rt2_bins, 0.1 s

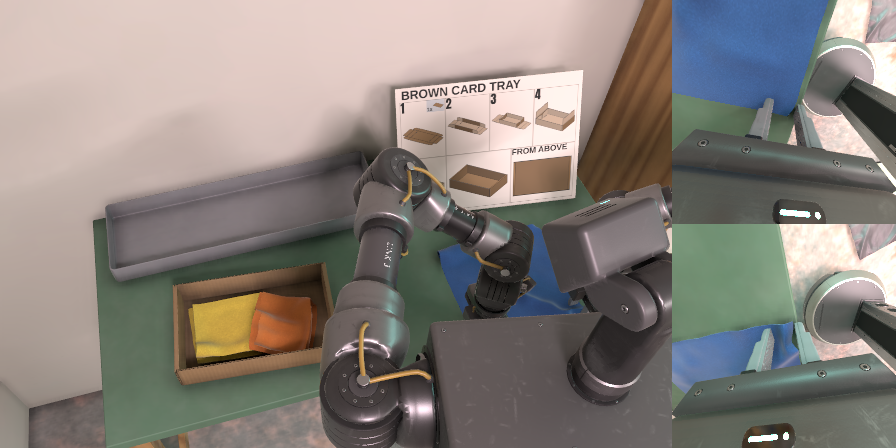R 416 -223 13, 2 0 -100, -98 -21 -2, 31. L 371 -8 13, 3 0 -100, -98 -21 -3, 30. Base. Camera -242 295 1203, 61 -2 -79, -6 -100 -2

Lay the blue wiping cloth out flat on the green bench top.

0 129 128 128 128 128 128 198 129 128 128 128 128 128 197 128 128 128
